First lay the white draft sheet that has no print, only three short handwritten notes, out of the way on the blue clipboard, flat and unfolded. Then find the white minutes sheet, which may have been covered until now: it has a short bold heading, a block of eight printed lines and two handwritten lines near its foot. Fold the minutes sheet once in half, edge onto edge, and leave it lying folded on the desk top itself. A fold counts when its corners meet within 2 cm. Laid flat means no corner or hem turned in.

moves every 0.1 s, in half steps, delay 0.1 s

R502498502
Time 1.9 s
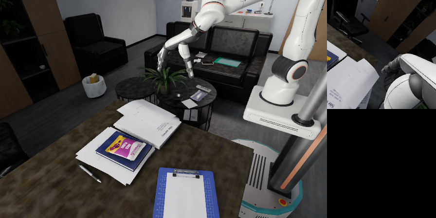C537 R512587441500600501413500550136t521485675i530648677m506649678r482650673l460647646e642502453

Ri499500500m500498500
Ri497500500m500473498r500485502l500497502
Ri494500500m501437479r501441491l502469509
Ri493500499m502423446r502416458l509424494
Rm503445439r503430425l510414454
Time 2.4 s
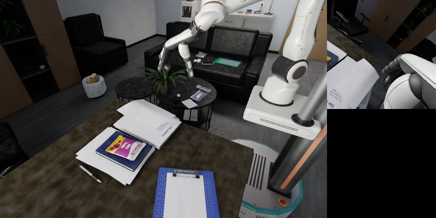C537 R512587441500600501413500550118t521485675i525648677m506600666r483607670l462626654e642502453

Rm502478457r502469435l506446436
Rr501494470l501486452
Rm500499491r501500496l500501479
Ri500501500m500500494r501500496l501502491
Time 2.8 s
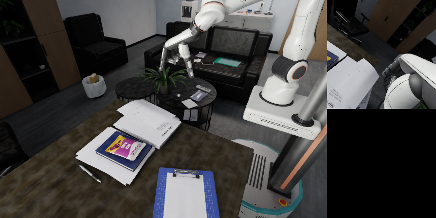C537 R512587441500600501413500550097t521484675i522643678m509562611r485556598l469554591e642502453

R487510517501494504500t500506501i500496500l501501495
R461530541502486512500t500511501i500490500
R448544556504482518500t500513501i500488500
R451544557504482518500t500513500i500489499
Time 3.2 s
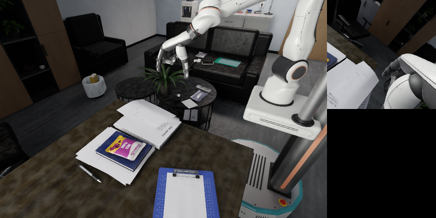C537 R507591447496600502410495544084t522493676i522635678m509562606r486557594l470556585e641503453

R460540551504480518500t499512500i499488500
R465540548502480520500t499512500i499488500
R471538545500480520500t500513500i500487500
R476536542498480519500t500512500i500488500
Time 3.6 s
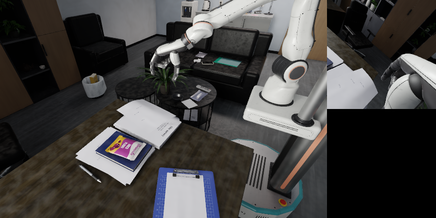C537 R497601457484599503406484530061t521508677i521620678m509562606r486557594l470556585e636503455

R481534537498480519500t500511500i500488500
R485532534498480519500t500510500i500488500
R488528531496480519500t500510500i500490500
R492524530493480518500t500510500i500495500
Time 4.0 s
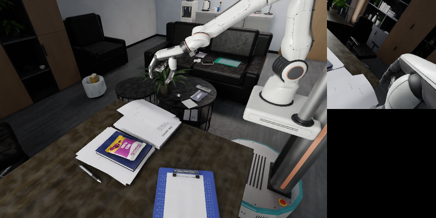C537 R492609464471596498405472515039t521523677i521604678m509562606r486557594l470556585e632504457

R496522527493480518500t500504500i499500500
R499520523492480518500t501507499i501490498m500500498r500501498l500500499
R502518520492480520500t501501500i500498500m500499500r499500500l501500500
R506516517492478520500t500504500i500497500m500499500
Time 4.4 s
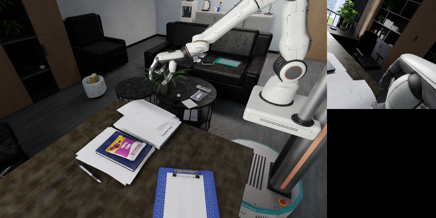C537 R490613468460591488408460502027t521531676i522597677m509562604r486557593l470556584e627506461

R505512515490480520500t501514498i501489498m500500497r500500497l500500498
R507512515490480519500t500501500i500501500m500501501r500501500l500500501
R510510516490478519500t500498501i499504501r500500501l500500501
R510508516488478521500r500500502
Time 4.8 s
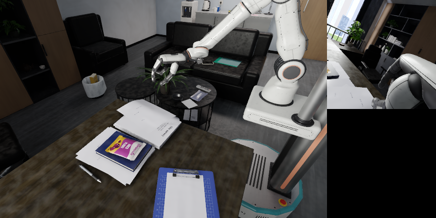C537 R490616471450583476416447491019t522538676i522595677m509562604r486557593l470556584e620509468

R508506519488478523500
R506506521488478523500
R507508525488478523500
R506512529488476523500
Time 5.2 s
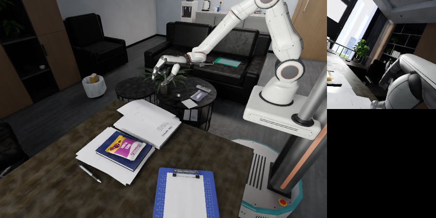C537 R491616474442572462428433482026t521533677i521600678m509562606r486557594l470556585e612515477

R505516536490476522500
R505524542491474524500
R503538546493472526500
R500554551493472526500
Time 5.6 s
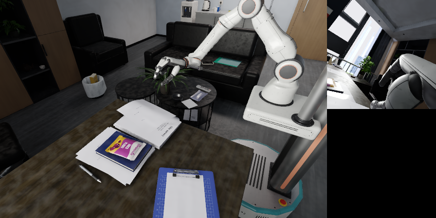C537 R492620481439559447445420474026t522533677i521600678m509562606r486557594l470556585e602527490

R497570546494474522500
R496588538498478519500
R490598520499482515500
R485604499500490508500
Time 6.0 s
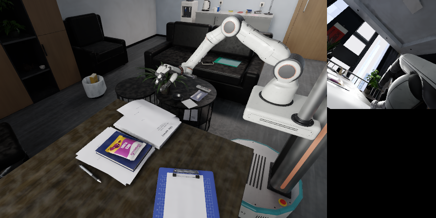C537 R492636490442549435464413467026t521533677i521600678m509562606r486557594l470556585e591551504

R481604479501496504500
R479600468500500502500
R484576471
R493536485
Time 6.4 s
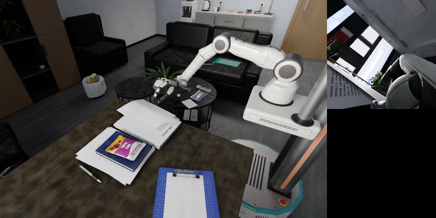C537 R487658485444547432468412466026t522533677i521600678m509562606r486557594l470556585e583575507

hold
hold
hold
hold
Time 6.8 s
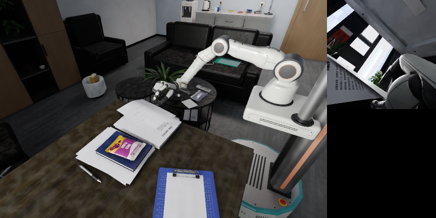C537 R487660484443547432468412466026t522533677i521600678m509562606r486557594l470556585e582578506

hold
R502496500
hold
R502496500
hold
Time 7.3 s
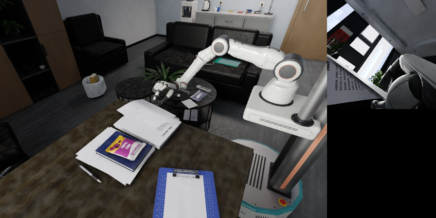C537 R487660484443547433467412466026t522533677i521600678m509562606r486557594l470556585e582578506

hold
R492506493
R483512487
R480514484
R482510483500500502500
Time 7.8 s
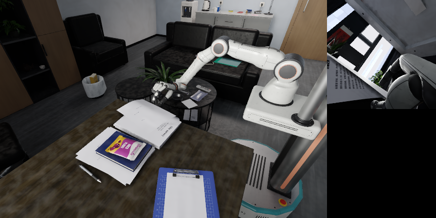C537 R485662483443547433467412466026t522533677i521600678m509562606r486557594l470556585e581580505

R482506481
R482502481
R484500481
R484498483
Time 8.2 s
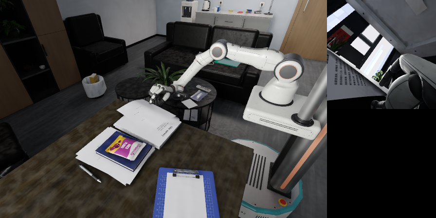C537 R480664479443547432468412466026t522533677i521600678m509562606r486557594l470556585e579583503

R492498489
hold
hold
hold
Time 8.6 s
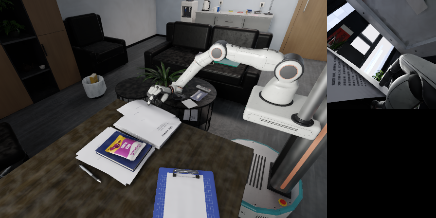C537 R478664477443547433468412466026t522533677i521600678m509562606r486557594l470556585e578584501

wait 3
R500494500t500507500i500494500
R500490500
R502488500t500507500i500493500
R502488500t500506500i500493500
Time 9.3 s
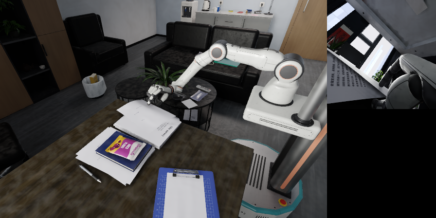C537 R478663477443547433468412466019t522538677i522596679m509562606r486557594l470556585e578583501

R502488500t500505500i500493500
R502490500t499505500i500493500
R502490500t500505500i501493500
R502488502t500506500i501493500
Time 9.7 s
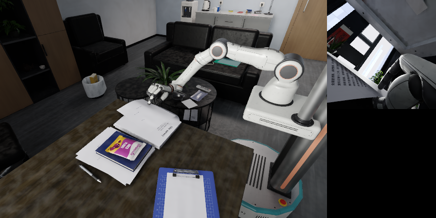C537 R478661477443547433468412466009t522544677i522588679m509562606r486557594l470556585e578581501

R502486502t500506500i501493500
R502488500t500506499i501493499
R502490500t500506499i501493499
R502490500t500505500i501494500
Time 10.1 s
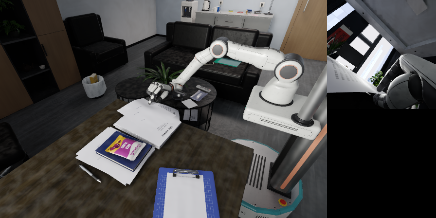C537 R478659477443547433468412466000t522552677i523579679m509562606r486557594l470556585e578579501

R500488500i500495500
R500488500t500505500i501494499
Rt500507499i501494498
Rt500504499i500496499
